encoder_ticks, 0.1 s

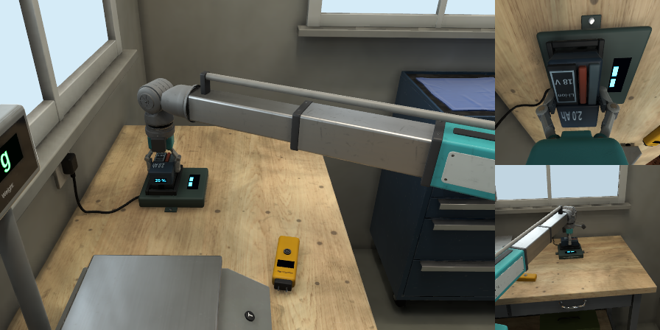R joints 25 228 221 0 -90 64, 890 -399 69, 0 0 -100, -100 -1 0, 55. Torso joints 664. Camera 689 529 629, -1 -86 -51, -100 0 1
2337,228,221,2049,1025,2779,55,664

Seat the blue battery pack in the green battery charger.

2337,228,221,2049,1025,2779,45,659
